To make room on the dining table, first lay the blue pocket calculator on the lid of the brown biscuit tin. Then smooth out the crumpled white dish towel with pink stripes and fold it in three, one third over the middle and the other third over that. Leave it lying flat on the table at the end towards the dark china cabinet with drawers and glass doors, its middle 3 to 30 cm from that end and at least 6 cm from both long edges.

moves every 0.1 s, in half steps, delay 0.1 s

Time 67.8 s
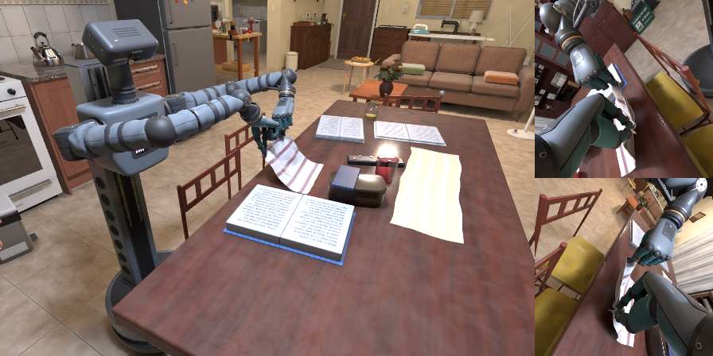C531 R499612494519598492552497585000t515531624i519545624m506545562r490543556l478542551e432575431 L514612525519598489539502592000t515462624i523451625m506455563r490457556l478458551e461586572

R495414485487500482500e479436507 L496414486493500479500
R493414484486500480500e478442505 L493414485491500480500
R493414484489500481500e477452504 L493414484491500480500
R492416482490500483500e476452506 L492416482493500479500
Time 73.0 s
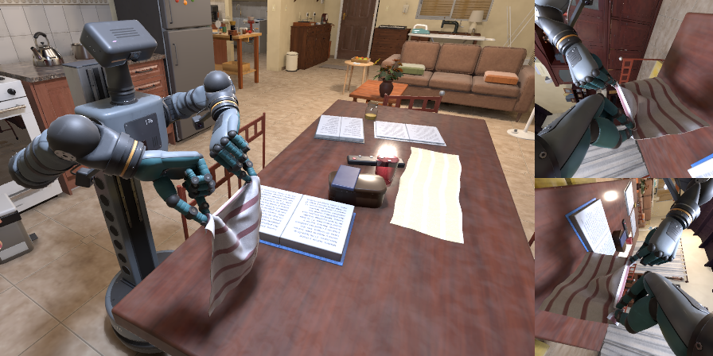C531 R475581354563570465551498586000t515531623i519545624m506545562r490543556l478542551e387574381 L491580387565569470541501591000t515461624i523451625m506455563r490457556l478458551e462564485

hold
hold
hold
hold
hold
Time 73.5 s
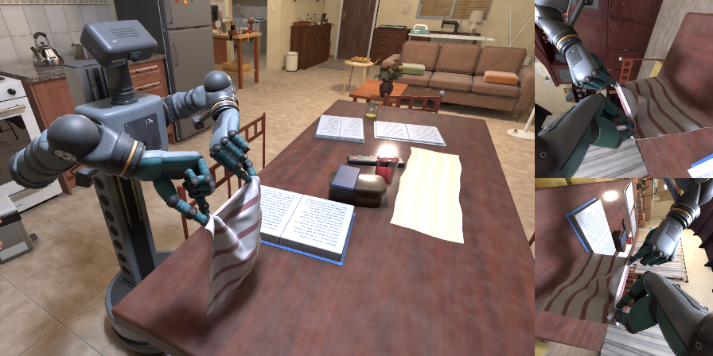C531 R475581354563570465551498586000t515531623i519545624m506545562r490543556l478542551e387574381 L491581387565569470541501591000t515461624i523451625m506455563r490457556l478458551e462564485

hold
R497522503 L500524504
R498546505 L500548504
R495556504501502502500 L494556505501500502500
R488552508502500504500e475522489 L486552508502500504500e513516509
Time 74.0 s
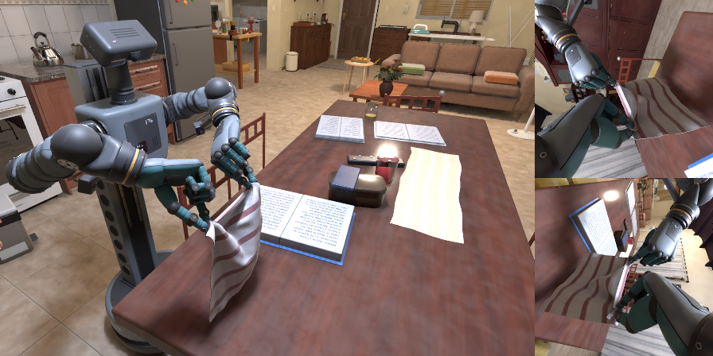C531 R475586355562570465551498586000t515531623i519545624m506545562r490543556l478542551e385578380 L491586387565569470540501591000t515461624i523451625m506455563r490457556l478458551e464567486

R473544517505500506500 L473544517503500507500
R458536523508500512500 L460538523504500514500
R452536524508500514500 L454538525505500515500
R453538523508500514500 L454538525507500515500
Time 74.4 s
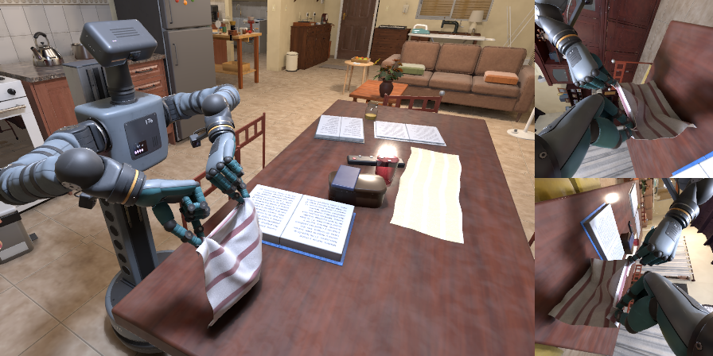C531 R470596357558574467551498586000t515531623i519545624m506545562r490543556l478542551e377582377 L486596389561574472540502591000t515461624i523451625m506455563r490457556l478458551e467569490

R454540525510500517500 L452540526509500520500
R454542525513498523500 L452542526511500524500
R454542525513498523500 L454544525511500524500
R452544524512500521500 L454546525510500522500e506514504
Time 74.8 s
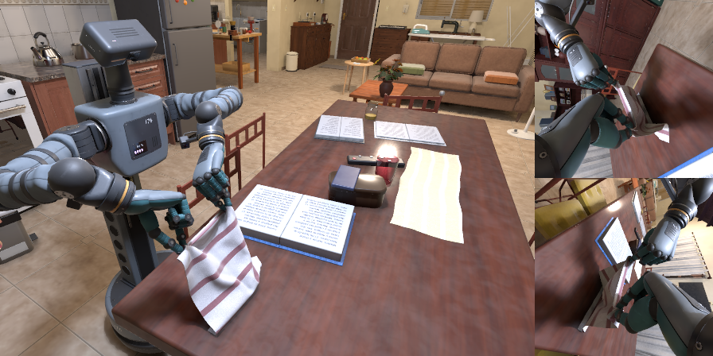C531 R459606362548584473551498586000t515531623i519545624m506545562r490543556l478542551e370585376 L475606395550583477540502592000t515461624i523451625m506455563r490457556l478458551e470571493

R452546524514500522500 L452546526508500523500e507516506
R452546524514500522500 L452544526509500525500e507522501
R456544524513500523500 L456546524511500524500e506526499
R460542523513500523500 L460544523511500524500e505528498
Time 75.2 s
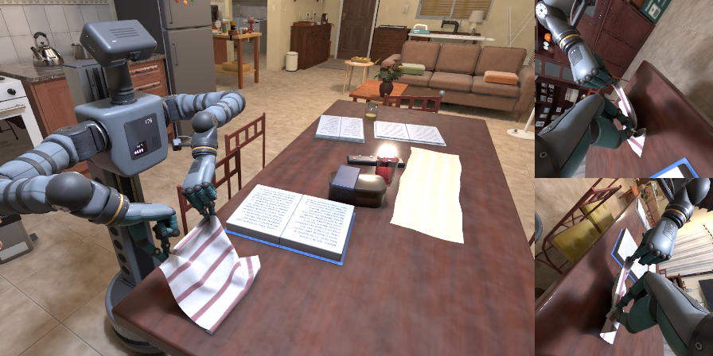C531 R449616368534593483552497586000t515531623i519545624m506545562r490543556l478542551e364587376 L464616400535592483540502592000t515461624i523451625m506455563r490457556l478458551e472575495

R461544520513500523500 L462544522509500525500e505528496
R461544520513498523500 L461544520509500525500
R464540518515500524500 L464542518512500526500
R468538517515500524500 L469538518512500526500
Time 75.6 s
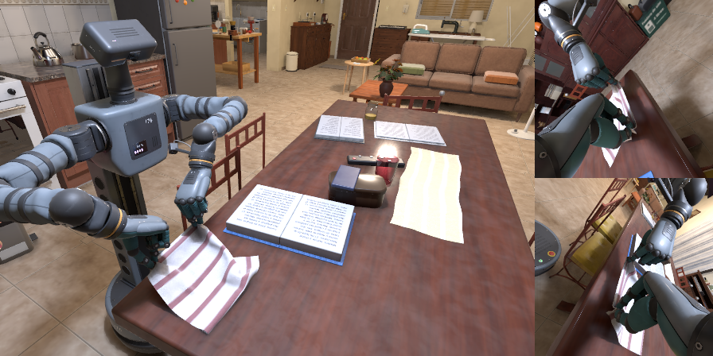C531 R439626372517598492552498586000t515531623i519545624m506545562r490543556l478542551e362589377 L455627405517598490539502592000t514461624i523451625m506455563r490457556l478458551e473581495

R473532517510500517500 L472532515506500519500
R474524516505500511500 L474524516503500512500
R473518514503500507500 L476520515503500507500
R477516513504500505500 L477518513503500507500
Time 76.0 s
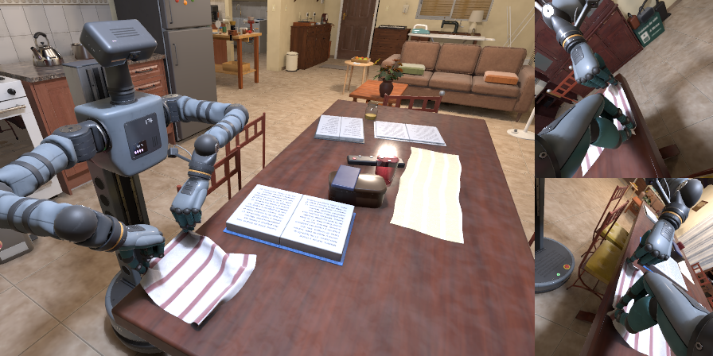C531 R433634376504600500552498585000t515531623i519545624m506545562r490543556l478542551e361591377 L448634408503600497539502592000t514461624i523451625m506455563r490457556l478458551e474586496

R486510508502500504500 L486512508
R495504504
hold
L499498503
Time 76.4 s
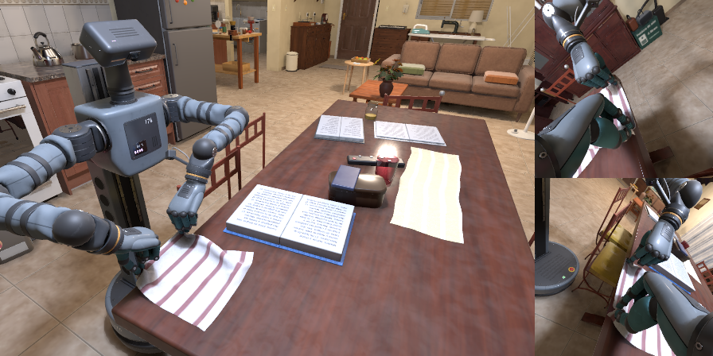C531 R429636377501600502552498585000t515531623i519545624m506545562r490543556l478542551e359591377 L445637409499600498539502592000t514461624i523451625m506455563r490457556l478458551e474588496

hold
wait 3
L510508498
L519516494
L517520494
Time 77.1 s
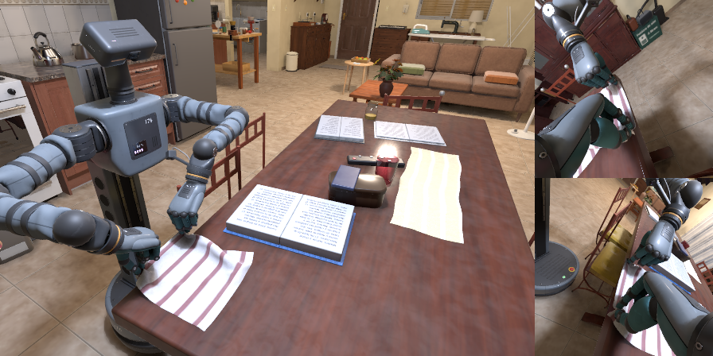C531 R429636377501600502552498585000t515531623i519545624m506545562r490543556l478542551e359591377 L446637409499600498539502592000t514461624i523451625m506455563r490457556l478458551e474589496

L510520498
L505512502t502493497i495506497m500501503r500501502l501500501
Lt501507499i494493500m500501506r500502507l500501503
L503506507t502516500i495480500m500502508r500502506l501502507
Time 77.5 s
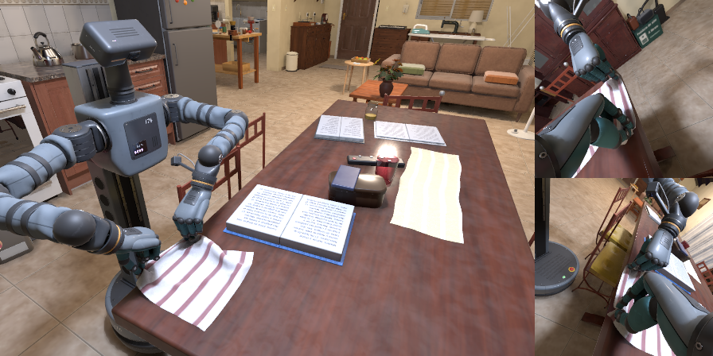C531 R429636377501600502552498585000t515531623i519545624m506545562r490543556l478542551e359591377 L449640408499600498539502592000t513461624i522450625m506455563r490457556l478458551e474591495

L504504509t503518501i496477500m500501508l500502504
L502504510t502517501i496477499m500500506r500500502
L500504511t501513501i496485499m500500502r500500502l500500502
L500504511t501511501i499495500m500499501
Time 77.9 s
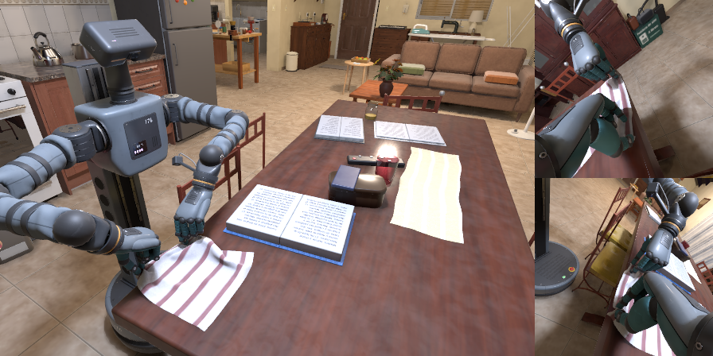C531 R429636377501600502552498585000t515531623i519545624m506545562r490543556l478542551e359591377 L450641408499600498539502592017t515475624i515428625m506457573r490459562l478461556e474591496

R499498503 L503504512i500503501r500500502
L503504512t500496500i502503501r500500502l501500501
L503506512t500487498i502508499m500500498r500500499l501500499
L500504511t500481497i502512498m500500497r500500497l501500497
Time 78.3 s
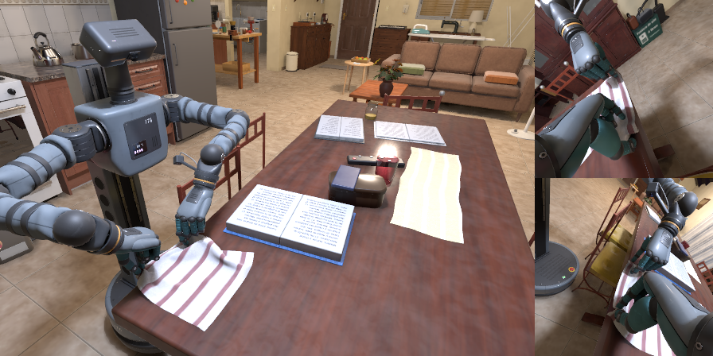C531 R429636377501600502552498585000t515531623i519545624m506545562r490543556l478542551e359591377 L450641410499600498539502592025t516480624i515425625m506456574r490459565l478460558e475591497

L500504509m500500497
L501502508t500490498m500500497r500500497
L502500510t500498500i500502500m500500497r500500497l500500498
Lt499502501i499500500m500500497l500500498
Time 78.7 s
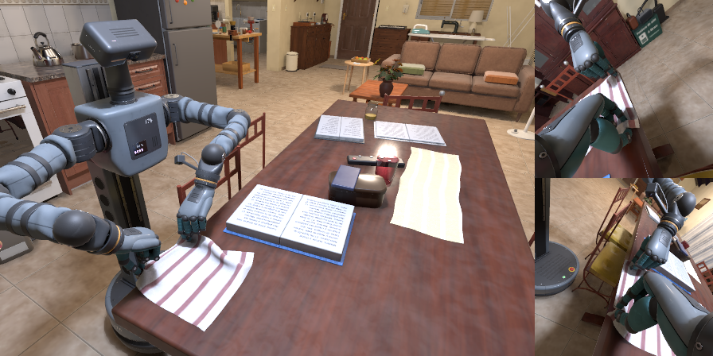C531 R429636377501600502552498585000t515531623i519545624m506545562r490543556l478542551e359591377 L451641411499600498539502592002t516462621i516435624m507456570r490459562l479460556e475592498

Lt499503502i499498501m500500497r500499497l500499498
Lt499503502r499499499
Lt500503501i500498501r499499500l500499500
Lt500502501m500500502r500500502l500500502
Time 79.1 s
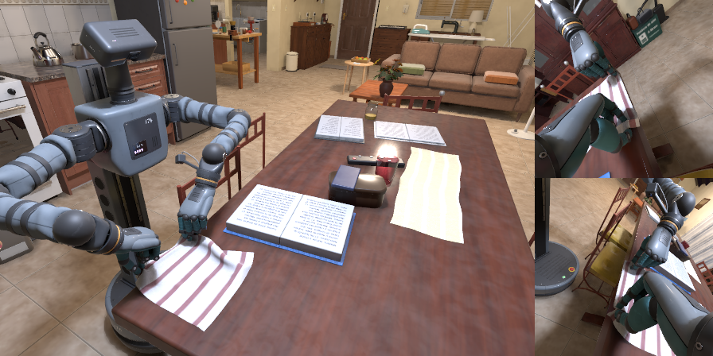C531 R429636377501600502552498585000t515531623i519545624m506545562r490543556l478542551e359591377 L451641412499600498539502592004t515464623i515433625m507456566r490459559l479459553e475592499

Lm500500503r500500503
L499498503t500502501m500500503r500500502
L499474503t500506501i500498500m500500502r500500502l501501502e500482496
L503450501500498500500t499511501i499496500m500501503r500501503l501501503e498470496
L513450494500486500500t499514500i499495500m500501504r500501505l501502503e497472493
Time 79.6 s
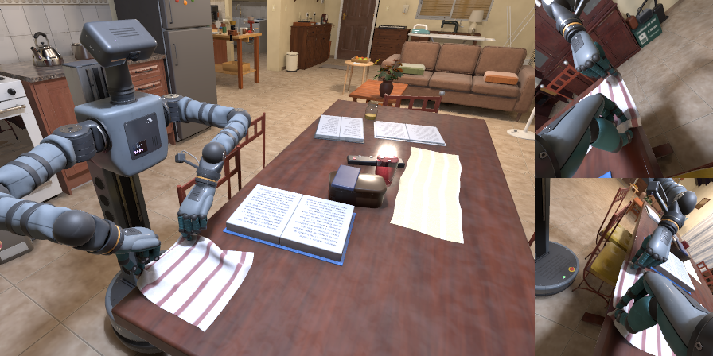C531 R429636377501600502552498585000t515531623i519545624m506545562r490543556l478542551e359591377 L451639412499600498539502592007t515466624i516432625m507456569r490459561l478460556e475590499

L525468487500472500500t500511500r500501503l500501502e496472495
L535484480498456501500i500497500r500500502l500500502e495472494
L540496477499442498500m500499501e492474486
L543500474499434498500e487476475
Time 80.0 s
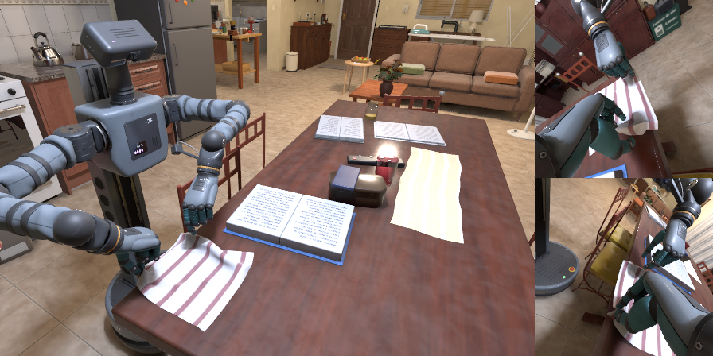C531 R429636377501600502552498585000t515531623i519545624m506545562r490543556l478542551e359591377 L456631408499600498519502598023t515480624i515427625m507457573r490460566l479461559e475583498

L549500471498432501500e482480466
L550500471498434501500
L550500471499434498500
L550500471499434498500
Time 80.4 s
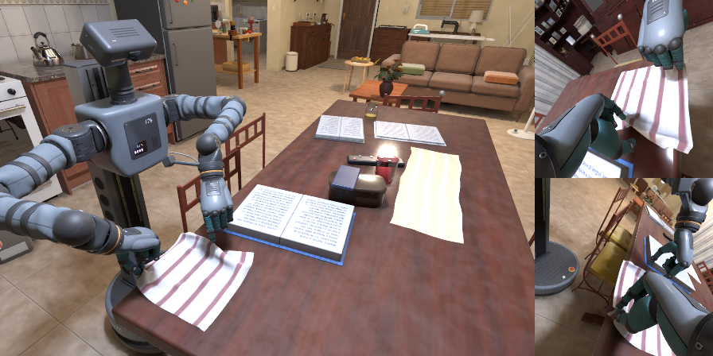C531 R429636377501600502552498585000t515531623i519545624m506545562r490543556l478542551e359591377 L467632402500600498470502595024t515480624i515426625m507457574r490460566l479461560e471578493

L550498471499434498500e465528441
L550498471497434499500e459542438
L546504475498438501500e447538432
L527502488500460500500
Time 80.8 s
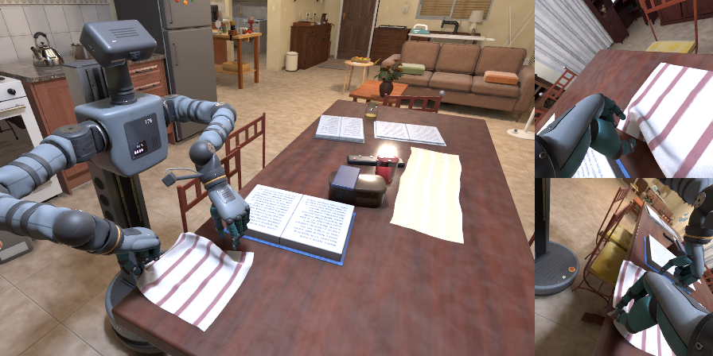C531 R429636377501600502552498585000t515531623i519545624m506545562r490543556l478542551e359592377 L478632394502600498428502569024t515480624i515426625m507456574r490460566l479461560e464582481

L506502499
hold
hold
hold
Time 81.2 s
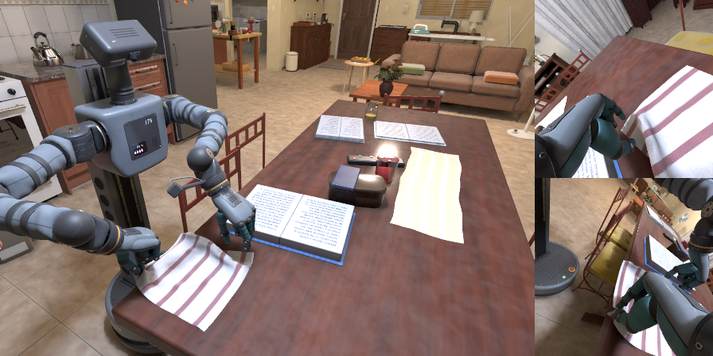C531 R429636377501600502552498585000t515531623i519545624m506545562r490543556l478542551e359591377 L482632392502600499417502555024t515480624i515426625m507456574r490460566l479461560e459584475

L500522504
L500544504
L500544504
L498530505500500500500
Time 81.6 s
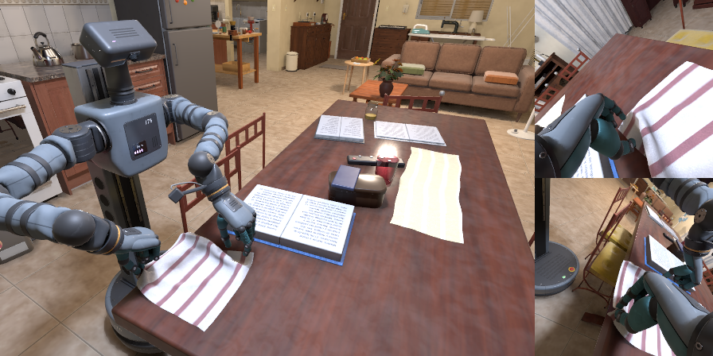C531 R429636377501600502552498585000t515531623i519545624m506545562r490543556l478542551e359591377 L482637392502600499417502555024t515480624i515426625m507456574r490460566l479461560e459587475

L498516505
L500506504500502500500
L505504506500514500500t500497500i500502500
L513504509500528500500t500493499i500507499m500500498r500500497l500500498
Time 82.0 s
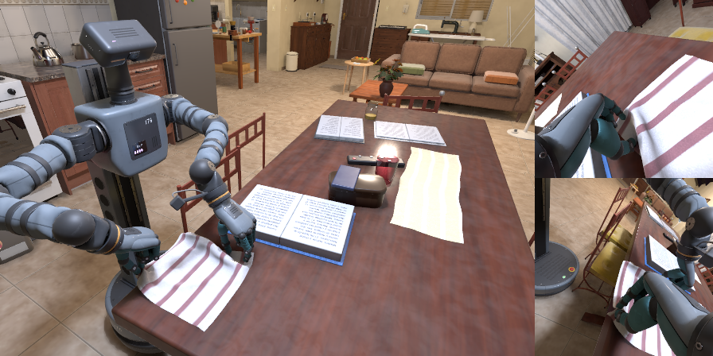C531 R429636377501600502552498585000t515531623i519545624m506545562r490543556l478542551e359591377 L482641392502600499417502556024t515480624i515426625m507456574r490460566l479461560e459589475

L518506511500534500500t500491499i501508499m500500497l501500497
L520504511500534500500i501505499m500500497r500500497
L520504511500536500500t499497500i500501500m500500497r500500497l501500497
L521504508499534498500t499501501m500500497r500500497
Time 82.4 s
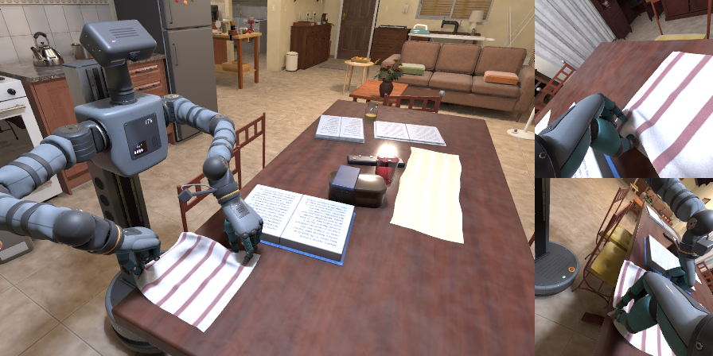C531 R429636377501600502552498585000t515531623i519545624m506545562r490543556l478542551e359592377 L486641393501600499432502573013t517473623i516433624m507456571r490460563l479461557e464590480

R503498501 L520502504499528498500t498510501i499493501m500501503r500500502l500500502
R506498499 L518504501500520500500t497512501m499500505r500500502l500500502
R508498499e514494498 L518504496500514500500t497512501r500501503
R506500499 L517504494500510500500t497509501m500499502r500500502l500500502
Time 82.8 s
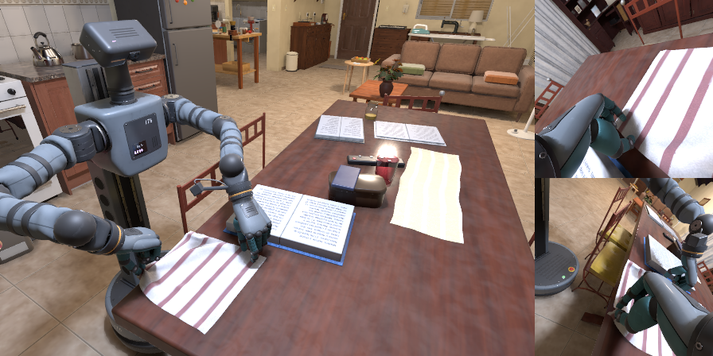C531 R430636377501600502552498585000t515531623i519545624m506545562r490543556l478542551e360592377 L490641393501600498448502586020t517477624i515428625m506457572r490460563l479461557e465592482

R504500500
L502504504499502498500
R499498503 Lt498500500r500500501
Lt497499500
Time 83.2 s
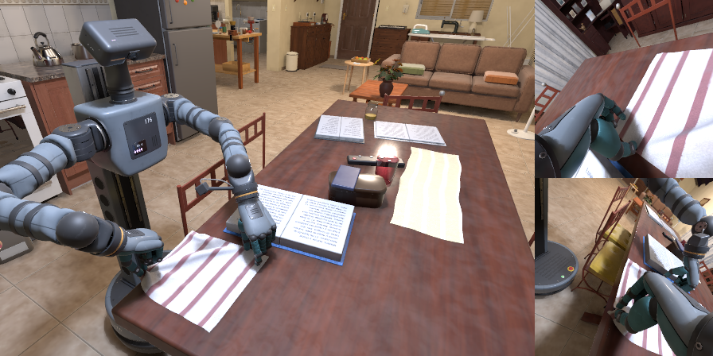C531 R431636376501600502552498585000t515531623i519545624m506545562r490543556l478542551e361591377 L492641392500600499452501588029t516485625i515426625m506456574r490460565l479461559e463592479

L502506505t497498500
R504498500 L503506503t497497500
R510498498 L506506499t498496500
R512498497 L507506497t498495500
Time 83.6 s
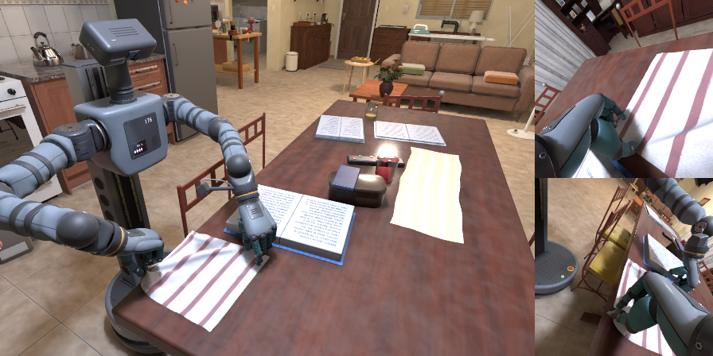C531 R432636376501600502552498585000t515531623i519545624m506545562r490543556l478542551e361591377 L493640392501600499452502588029t514485625i515426625m507456574r490460566l479461559e463592479

R511500495 L505502498
L495480502t499494500
R501498502 L484456509
L473454514499506498500t501498500
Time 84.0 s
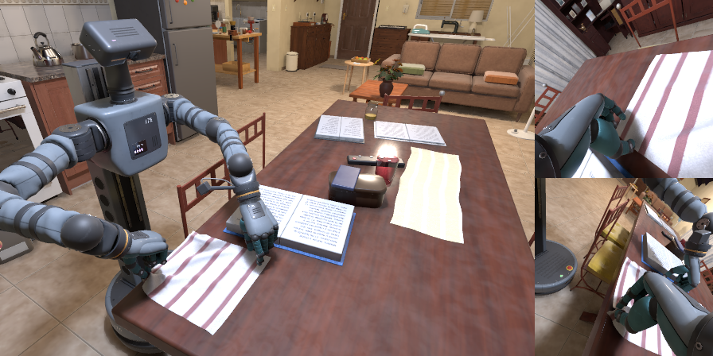C531 R434637375501600502552498585000t515531623i519545624m506545562r490543556l478542551e364591376 L493638391501600499452501588024t513480625i515426625m507456574r490460566l479461559e461591477

L464470517500514500500t502500500
Re506504499 L458486519500526500500t502501500e520494526
R501500502 L453494521500534500500i500501501
L446500522500536500500
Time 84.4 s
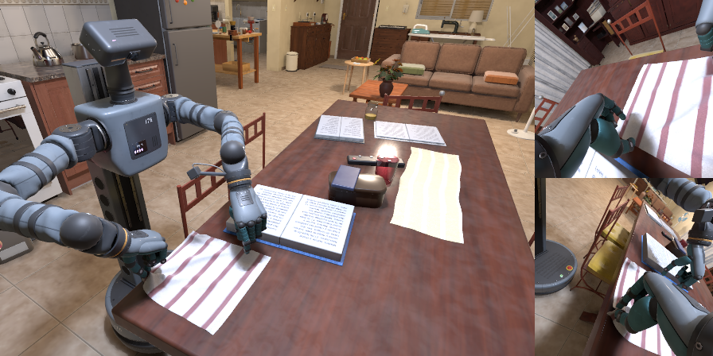C531 R434636375501600502552498585000t515531623i519545624m506545562r490543556l478542551e364591376 L485632394502600499466502594023t515479625i515426625m507456574r490460566l479461559e467588484

L442500522499536503500i500501500
L441500525501536502500
L441500525500536500500
L441502525500536500500
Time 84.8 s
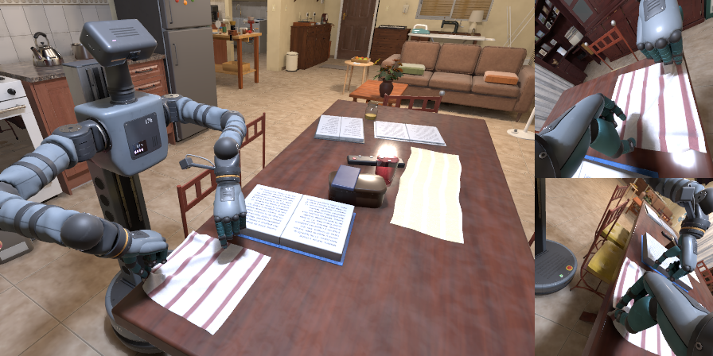C531 R434636375501600502552498585000t515531623i519545624m506545562r490543556l478542551e364591376 L473632399501600498492502600023t515480625i515427625m507456574r490460566l479461559e471590490

L441500525501536502500t500499500i500501500
L440500523501536502500e503504507
L440500523501538502500i500499500
L443500524500536500500i500501500
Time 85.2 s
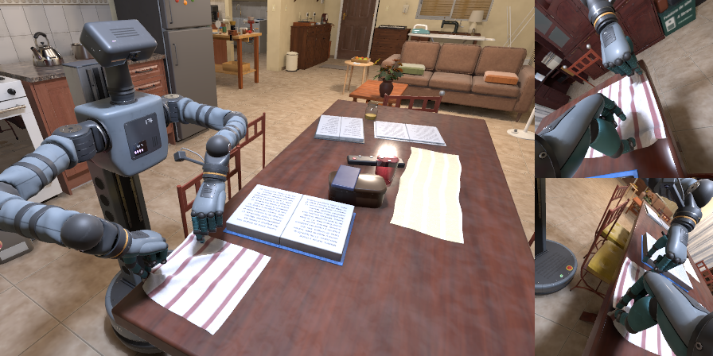C531 R434636375501600502552498585000t515531623i519545624m506545562r490543556l478542551e364592376 L460633403500600498520502598022t515479625i515428625m507456574r490460566l479461559e473592493

L446500522500534500500
L465500516501520502500i500501500
L487498506501506502500
hold
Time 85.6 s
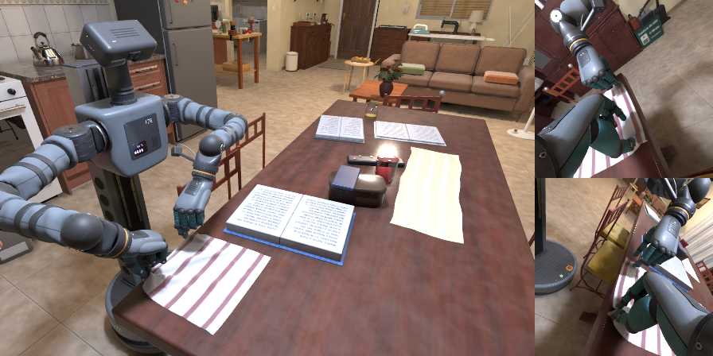C531 R434636375501600502552498585000t515531623i519545624m506545562r490543556l478542551e364592376 L451633407500600498539502592022t515479625i515428625m507456574r490460566l479461559e473594494

hold
hold
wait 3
L494520505500502500500
L490540507500504500500
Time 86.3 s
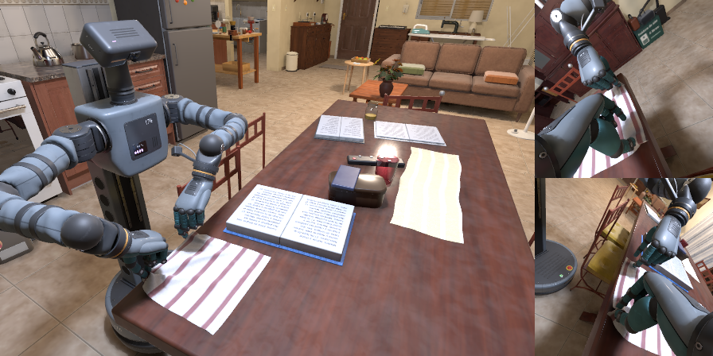C531 R434636375501600502552498585000t515531623i519545624m506545562r490543556l478542551e364592376 L451633407499600498539502592022t515479625i515428625m507456574r490460566l479461559e473594494

L493540503
L493530499t500496500i500502500
L494516496t500494500i500504500
L497506497t500497500i500504500
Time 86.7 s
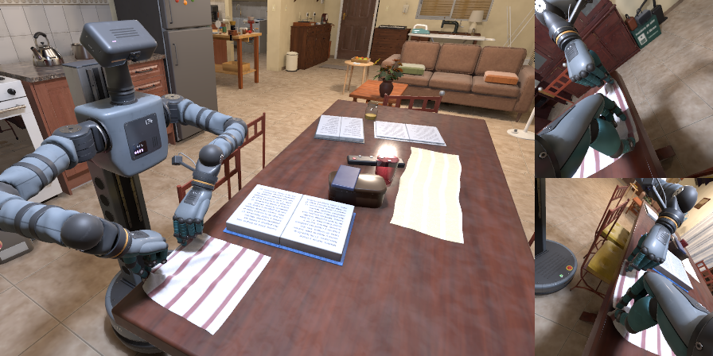C531 R434636375501600502552498585000t515531623i519545624m506545562r490543556l478542551e364592376 L449640407499600499540502591021t515479625i515428625m507456574r490460566l479461559e473598494

L497506497t501500500i500505500
L497506497i500505500
L497506497i500505500
L497506497i500505500
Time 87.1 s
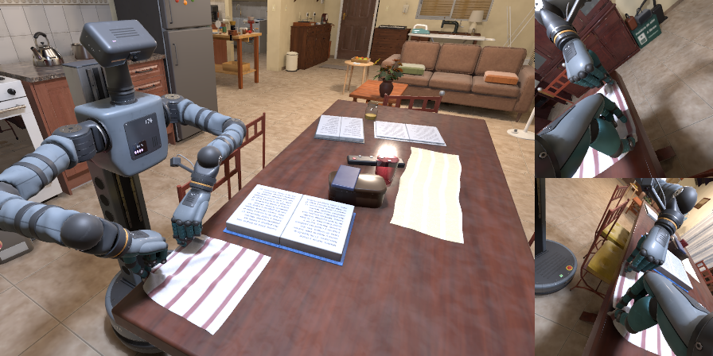C531 R434636375501600502552498585000t515531623i519545624m506545562r490543556l478542551e364592376 L449640406500600499540501591019t515479625i515434625m507456574r490460566l479461559e472598492

L497506497i500505500
L497506497i500505500
L497506497i500505500
L497506497i500505500
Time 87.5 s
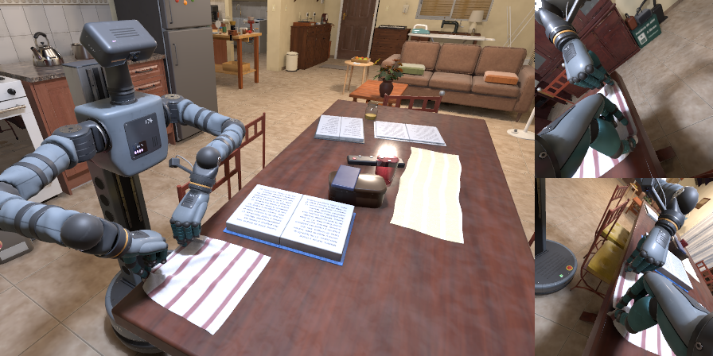C531 R434636375501600502552498585000t515531623i519545624m506545562r490543556l478542551e364592376 L448640404500600499540501591017t515480625i516440626m507456574r490460566l479461559e471598491

L495504498i501505500
L495502498i501506500
L497502497i501506500
L497500497i501506499
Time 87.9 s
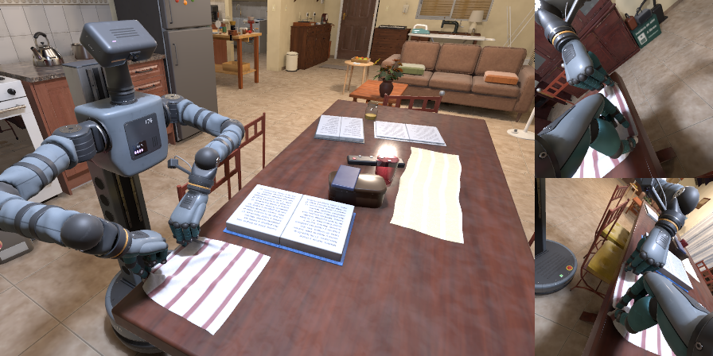C531 R434636375501600502552498585000t515531623i519545624m506545562r490543556l478542551e364592376 L448640403500600499540501591014t515480625i516445626m507456574r490460566l479461559e470598490

Lt500495499i500502499
L498498501t501490498i501506498m500500499r500499499l500500499
L499496503t501484497i502511496m500500497r500500497l500500498
R497498503 L497494503t501482496i502513494l501500497
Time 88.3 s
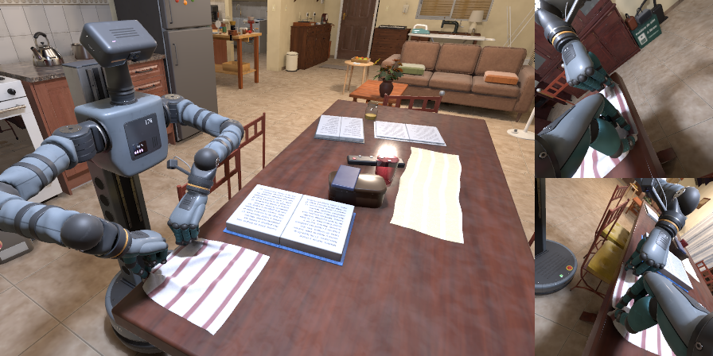C531 R434636375501600502552498585000t515531623i519545624m506545562r490543556l478542551e364592376 L447640403500600499540501591005t515475624i517453624m507456574r490460566l479461559e470598489

R490498507e493492499 L491488509m500500497r500500497
R483496510 L485482511t500486497i501511495m500500497r500500497l501499497
R478496510 L481480511i501512494m500500497
R480496509 L483482510t500486496m500500497r500500497l500500498
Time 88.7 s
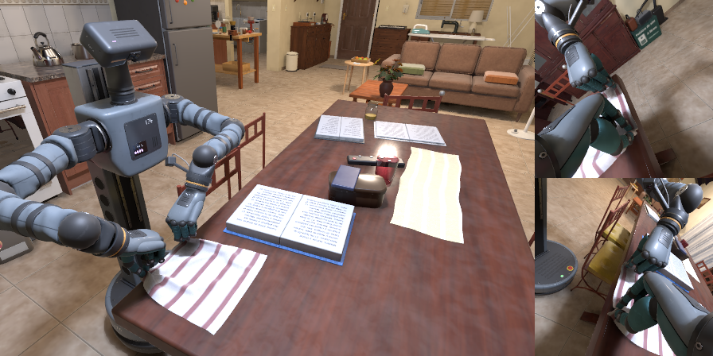C531 R432636376501600502552498585000t515531623i519545624m506545562r490543556l478542551e362590376 L446638403499600499540502591000t516469624i519455624m507456570r491460562l479461556e471597490

R487498506 L490490507m500500497r500500497l500500498
Lt501486496m500500497l500500498
Lm500500497r499499498l500499498
Lm500500497r499499498
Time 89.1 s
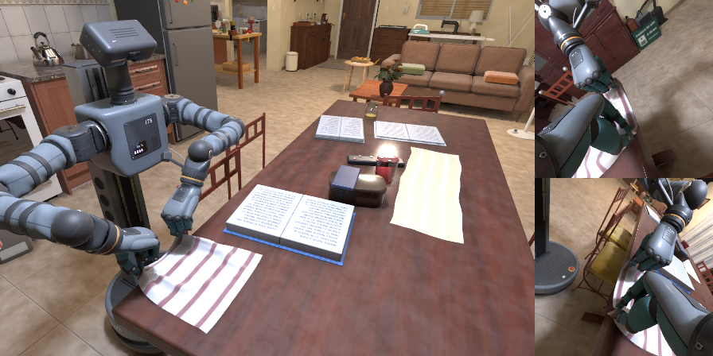C531 R429636376501600502552498585000t515531623i519545624m506545562r490543556l478542551e359590377 L444636404499600498540502591000t515468624i518454624m507456566r491460559l479460553e471595490

Ll500499499
Lm500499498r500499499l500499499
hold
Lr500498499l500499499
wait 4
R512486497502504505500 L514488507502496504500
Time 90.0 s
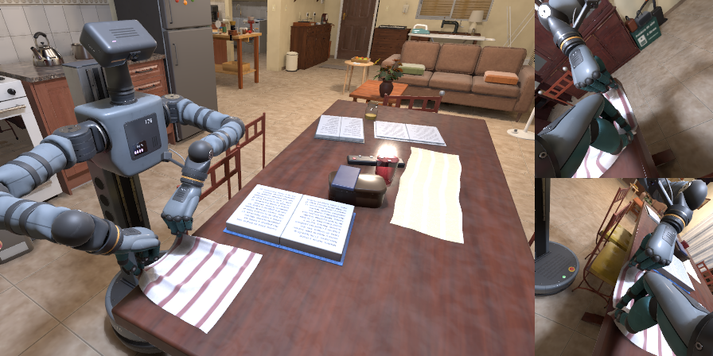C531 R429636376501600502552498585000t515531623i519545624m506545562r490543556l478542551e359590377 L444636404499600499540502591000t515468624i518454624m507455563r490457556l478458551e471596490

R526476488505508511500 L532478507505492511500
R534478482507512516500 L541478499507488516500
R536486482508514523500 L540486491512486521500
R537496481509514525500 L539494484513486523500e482490469
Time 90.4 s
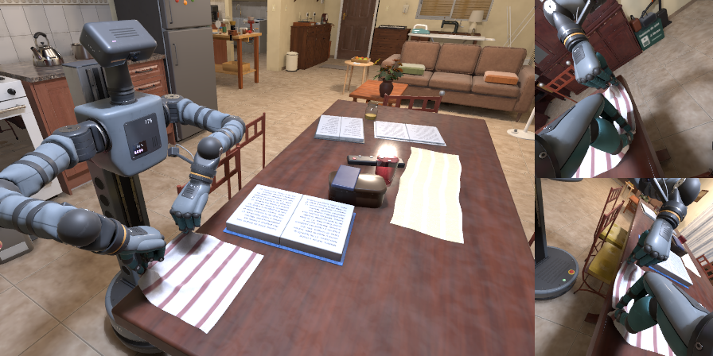C531 R434632374494600506557499582000t515531623i519545624m506545562r490543556l478542551e367590376 L449633405492600502535501594000t515468624i518454624m507455563r490457556l478458551e471595491

R538504483506514524500 L539502484513486523500e477488464
R537510485505516522500 L538508487514484520500e473488460
R534514487505516520500 L534516489515484518500e464490450
R528522489499514512500 L530522489509486511500e464496455
